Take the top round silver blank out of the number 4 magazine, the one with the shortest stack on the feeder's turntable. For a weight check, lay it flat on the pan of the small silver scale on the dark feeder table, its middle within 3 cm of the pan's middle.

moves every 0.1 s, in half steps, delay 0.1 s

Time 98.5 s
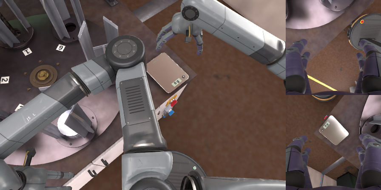C568 R547663373500600500400500509151t522413676i522587676m478587676r478413676e633621311 L423685244500600500600500491151t522588676i522412676m478412676r478588676e495614322

hold
R500504500 L500506500
R500518500e500518500 L500518500e500518500
R500536500e500536500 L500534500e500536500
R502548500e502546500 L500546500e500546500
R502550502e502546500 L500552500e500544500
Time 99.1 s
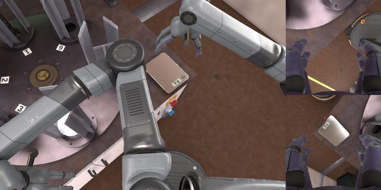C568 R547670373500600500400500509151t522413676i522587676m478587676r478413676e633627310 L423693244500600500600500491151t522588676i522412676m478412676r478588676e495620322

R500548500e500546500 L502548500e500544500
R500540498e500542500 L500538500e502544500
R500526500e498534500 L500526500e500538500
hold
hold
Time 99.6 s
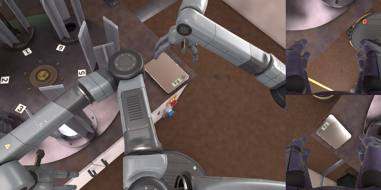C568 R547679373500600500400500509151t522413676i522587676m478587676r478413676e633637311 L423702245500600500600500491151t522588676i522412676m478412676r478588676e495630322

R500498498
hold
hold
R492506489501508506500t500505500i500495500m500495500r500505500
R482510477502516512500t500507501i500497501m500497501r500503501
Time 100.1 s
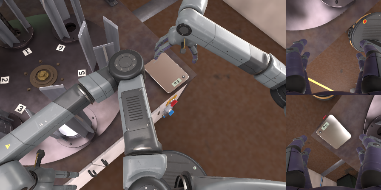C568 R546679372498600500401498512151t522414676i522586676m478586676r478414676e634638310 L423702245500600500600500491151t522588676i522412676m478412676r478588676e495630322

R474512464505520517500t500508503i500488504m500488504r500512504
R465514457505524521500t500501500i500498500m500498500r500502500
R463516457504528524500t500501499i500498499m500498499r500502499
R463516457502528526500
R465516457502526526500t500502499i500499499m500499499r500501499
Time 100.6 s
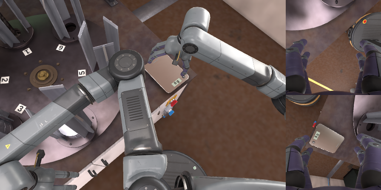C568 R537683361479598507409478534141t522420676i522580677m478580677r478420677e641649306 L423702244500600500600500491151t522588676i522412676m478412676r478588676e495630322

R465516457502526528500t500502500i500499500m500499500r500501500
R463518457501524530500t500512502i500481503m500481503r500519503 L500500498
R463520457501522530500t500501499i500498499m500498499r500502499
R463520457501522530500t500506501i500490502m500490502r500510502
R465520459501522530500t500495499i500508498m500508498r500492498
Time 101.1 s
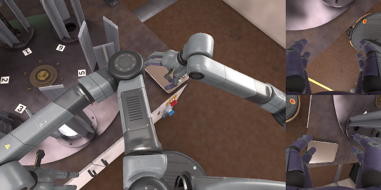C568 R526688350456589516428455553127t522426676i522572677m478572677r478428677e649663298 L423702244500600500600500491151t522588676i522412676m478412676r478588676e495630322

R463522459499518533500
R463522459499516535500t500496499
R463522459499516535500e522556450
R465522461499514535500
R463522459500510536500
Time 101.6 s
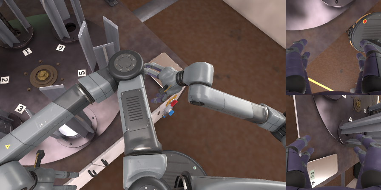C568 R515693339434572524455437564135t522423676i522577676m478577676r478423676e654679285 L423702244500600500600500491151t522588676i522412676m478412676r478588676e495630322

R463524459498510537500
R463526459496508537500
R463526459496504539500
R465526459494500539500
R465528459491496536500
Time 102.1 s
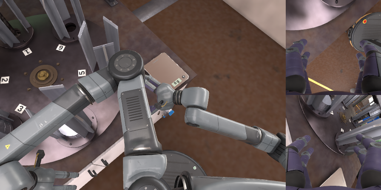C568 R504699328415546525482430569135t522423676i522577676m478577676r478423676e655693266 L423702244500600500600500491151t522588676i522412676m478412676r478588676e495630322

R465528459487492534500
R465528459485490533500
R467526461483486531500
R470522464480484527500
R475518472479486520500
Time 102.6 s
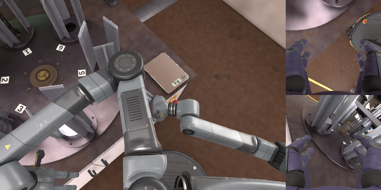C568 R494705316403521511495438578135t522423676i522577676m478577676r478423676e656694264 L423702244500600500600500491151t522588676i522412676m478412676r478588676e495630322

R480516477480488513500
R480514479481488511500
R476514474478488512500e483494519
R468514467472490513500
R461510460468494513500
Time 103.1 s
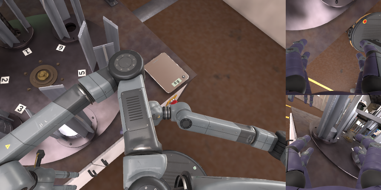C568 R487709309400509498494456589135t522423676i522577676m478577676r478423676e653691270 L423702244500600500600500491151t522588676i522412676m478412676r478588676e495630322

R458508462465498512500
R458506466471504509500e470516491
R463504471479510505500e483500509
R468504477480514503500e485502506
R472502478484512503500e480520477
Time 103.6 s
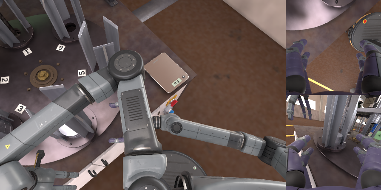C568 R476710300400502503502480598135t522423676i522577676m478577676r478423676e645695268 L423702244500600500600500491151t522588676i522412676m478412676r478588676e495630322

R477498481488510504500e474538441
R481496485492512503500e466546416
R484498486492514501500e462546403
R482500489492512501500e458540401
R480502489492514501500e452534400
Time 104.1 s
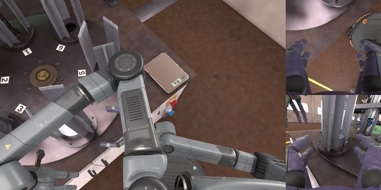C568 R471709296401500512512489599135t522423676i522577676m478577676r478423676e637706248 L423702244500600500600500491151t522588676i522412676m478412676r478588676e495630322

R475500486492518503500e441530384
R473500482490520504500e428522366
R473498480488522502500e420508363
R473498482490522502500
R475498486492520501500
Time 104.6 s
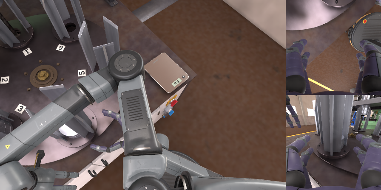C568 R463709293404500529529498596135t522423676i522577676m478577676r478423676e619710217 L423702244500600500600500491151t522588676i522412676m478412676r478588676e495630322

R485500492496514501500
R495500497
hold
hold
hold
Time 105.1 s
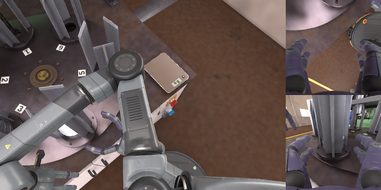C568 R462709292406500535535500594135t522423676i522577676m478577676r478423676e612708208 L423702244500600500600500491151t522588676i522412676m478412676r478588676e495630322

R498498498500500502500
R498494498
R496490499503498506500
R493482497503496508500
R491480497506496509500e511506533
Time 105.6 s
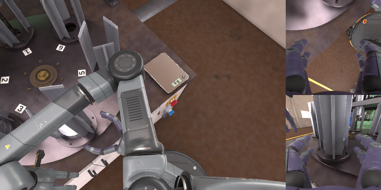C568 R461707291406496534534500594135t522423676i522577676m478577676r478423676e614709211 L423702244500600500600500491151t522588676i522412676m478412676r478588676e495630322

R491478495506496511500e514506538
R493480495506496511500e520506549
R493480497506494511500e521506557
R496482501504496512500
R498486500504496512500
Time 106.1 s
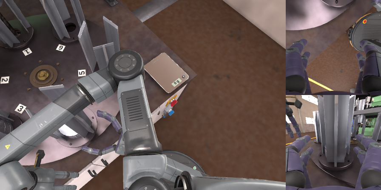C568 R459701291406485530531498595135t522423676i522577676m478577676r478423676e618710223 L423702244500600500600500491151t522588676i522412676m478412676r478588676e495630322

R502492502504498510500
R505500507501500506500e527494569
R508506511501500504500
R510510515500500502500e529486578
R513518518500502498500e524486563
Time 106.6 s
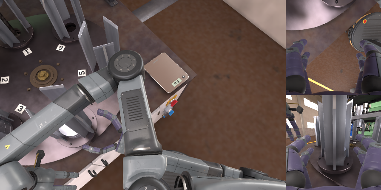C568 R460701293407479530531499595135t522423676i522577676m478577676r478423676e625708242 L423702244500600500600500491151t522588676i522412676m478412676r478588676e495630322

R513518518500504498500e523484557
R515518520497504496500e520484551
R515522520497504494500e519484544
R513520518499504494500e514486536
R510516515499504496500e511488529
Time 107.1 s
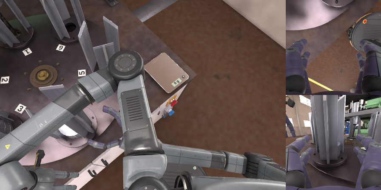C568 R464707298408483534535499594135t522423676i522577676m478577676r478423676e631704255 L423702244500600500600500491151t522588676i522412676m478412676r478588676e495630322

R508512511499502496500e507492521
R505508507e506494513
Re503498506
hold
R500500500
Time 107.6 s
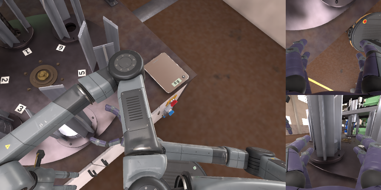C568 R465709300408485535536499593135t522423676i522577676m478577676r478423676e632703258 L423702244500600500600500491151t522588676i522412676m478412676r478588676e495630322

hold
hold
Re501492518
Re503480542
Re502474552
Re500472553
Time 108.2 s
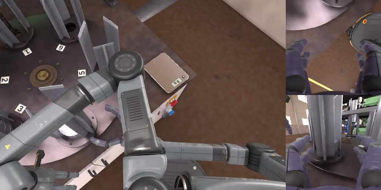C568 R465709300408485535536499593135t522423676i522577676m478577676r478423676e632699266 L423702244500600500600500491151t522588676i522412676m478412676r478588676e495630322

Re498470553
Re494466552
Re492464550
Re489464548
Re487464547
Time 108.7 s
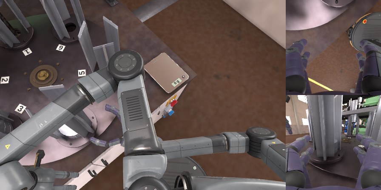C568 R465709300408485535536499593135t522423676i522577676m478577676r478423676e631690279 L423702244500600500600500491151t522588676i522412676m478412676r478588676e495630322

Re485462547
Re483460545
Re482462539
Re488474524
hold
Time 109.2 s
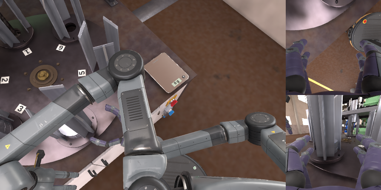C568 R465709300408485535536499593135t522423676i522577676m478577676r478423676e627681290 L423702244500600500600500491151t522588676i522412676m478412676r478588676e495630322

hold
R498500498
R483502493497500496500
R463504486497500492500
R441504485494500487500e446492506
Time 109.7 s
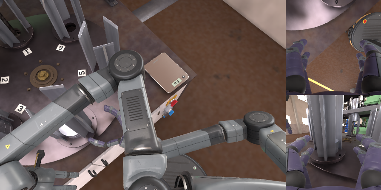C568 R461710298407487535536499593135t522423676i522577676m478577676r478423676e623681289 L423702244500600500600500491151t522588676i522412676m478412676r478588676e495630322

R423504490491498483500e427480512
R415502503494498485500e421476511
R419502515494500489500e422476506
R436500516497500492500e437482500
R454498515
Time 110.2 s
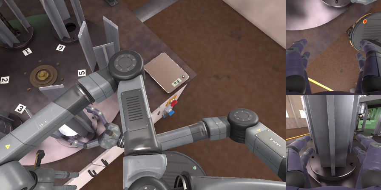C568 R440711300407499535535500593135t522423676i522577676m478577676r478423676e603677290 L423702244500600500600500491151t522588676i522412676m478412676r478588676e495630322

R473500510
R487500506
R494500503
hold
hold
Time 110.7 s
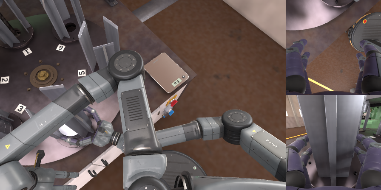C568 R436711301406500535535500594135t522423676i522577676m478577676r478423676e599676289 L423702244500600500600500491151t522588676i522412676m478412676r478588676e495630322

hold
R498500502t500510500i500493500m500493500r500507500
R494498503t500514500i500489500m500489500r500511500
R494498501i500489500m500489500r500511500
R496498503500500500500i500489500m500489500r500512500
Rt500502500i500489500m500501500r500513501
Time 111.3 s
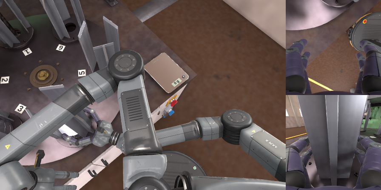C568 R435711301406500535535500594110t522436676i522565676m478568676r478430676e599676289 L423702244500600500600500491151t522588676i522412676m478412676r478588676e495630322

Rt500502500i500489500m500503500r500501500
Rt500505500i500491500
Rt500507500i500496500
Rt500507500i500497500
Rt500506500
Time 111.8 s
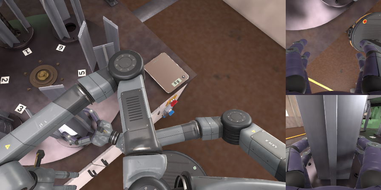C568 R435711302406500535535500594091t522444676i522554676m478571676r478431675e599676289 L423702244500600500600500491151t522588676i522412676m478412676r478588676e495630322

Rt500496500i500495500m500494501r500507501
Rt500504500i500482498m500480501r500521501
Rt500515499i500468494m500464500r500537499
Rt500525497i500462491m500454497r500547496
Ri500473493
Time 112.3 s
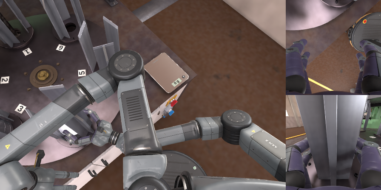C568 R435711302406500535535500594047t522458675i522525671m478568676r478433676e599676289 L423702244500600500600500491151t522588676i522412676m478412676r478588676e495630322

Rt500489500i500527504m500484499r500515500
Rt500482502i500537507m500481499r500518500
Rm500478499r500521500
Rm500475499r500524500
R502500500m500472499r500527499
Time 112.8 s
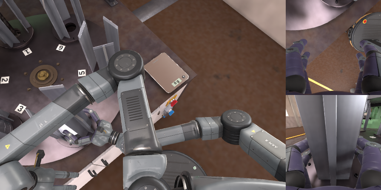C568 R435711302406500535535500594084t522448676i522551676m478568675r478433675e599676289 L423702244500600500600500491151t522588676i522412676m478412676r478588676e495630322

Rm500469498r500530498
Rm500467498r500533498
Rm500464497r500536498
Rm500462497r500539497
Rm500459496r500541496
Rm500457496r500544496
R502496498m500454495r500546495
R502492498m500451494r500549494
R500480500m500449493r500551493
R498466500m500447493r500553493
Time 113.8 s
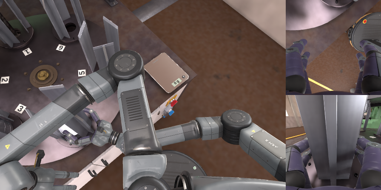C568 R435710302406500535535500594085t522448676i522552676m478567675r478433675e599675290 L423702244500600500600500491151t522588676i522412676m478412676r478588676e495630322

R498446500m500446492r500555492
R498432500m500444492r500557492e501460530
R500424500m500443492r500558492
R500426500
R500438500
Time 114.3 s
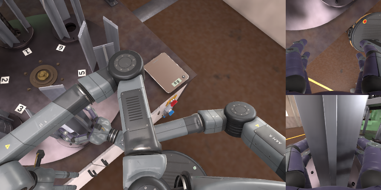C568 R434695302406500535535500594085t522448676i522552676m478567675r478433675e599666297 L423702244500600500600500491151t522588676i522412676m478412676r478588676e495630322

R500456500
R500476500
hold
hold
hold
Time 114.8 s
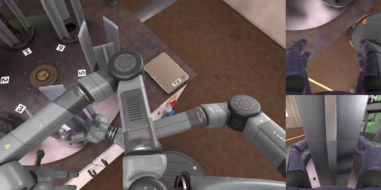C568 R434687302406500535535500594085t522448676i522552676m478567675r478434675e599662299 L423702244500600500600500491151t522588676i522412676m478412676r478588676e495630322

hold
hold
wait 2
R502492500e500490502 L502494500e500492500
R502482500e500480502 L502484500e500482500
R502468498e500472500 L502472500e500472500
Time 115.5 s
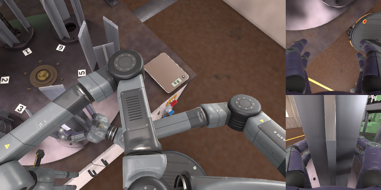C568 R434686302406500535535500594085t522448676i522552676m478567675r478434675e599660299 L423700244500600500600500491151t522588676i522412676m478412676r478588676e495628322

R502458498e500464500 L502462500e500464500
R500450500e500458502 L502454498e500458500
R500448500e500458502 L502452500e500458500
R502454498e500460502 L500456500e500462500
R502458498e502462500 L500460500e500464500
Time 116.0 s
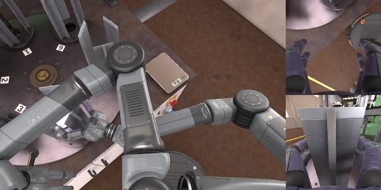C568 R434674302406500535535500594085t522448676i522552676m478567675r478434675e599649299 L423688244500600500600500491151t522588676i522412676m478412676r478588676e495618322

R502458500e502462500 L502460498e500460500
R500460500e500462498 L502462500e500460500
R502460500e500462500 L502460500e500460500
R502458498e502464500 L500460500e500462500
R502456500e502462500 L500460498e500462500
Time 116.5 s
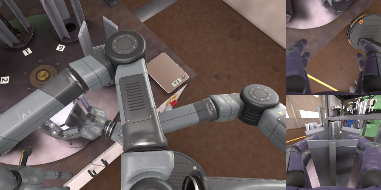C568 R434663302406500535535500594085t522448676i522552676m478567675r478434675e599639299 L423678245500600500600500491151t522588676i522412676m478412676r478588676e495607322

R502456500e500460500 L502458498e500460500
R500458500e500460500 L502460500e500460500
R500460498e500462500 L502462500e500462500
R502458498e502464500 L502462500e500462500
R502458500e502464500 L502462500e500462500
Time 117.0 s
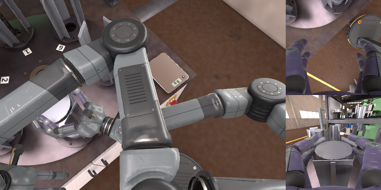C568 R434652302406500535535500594085t522448676i522552676m478567675r478434675e599628299 L423667244500600500600500491151t522588676i522412676m478412676r478588676e495596322

R502462500e502464498 L502462500e500462500
R502458500e500460498 L502460498e500460500
R502454498e500458500 L500458498e500458500
R502458500e500462498 L500462500e500460500
R502470498e499470496 L502470500e500464500
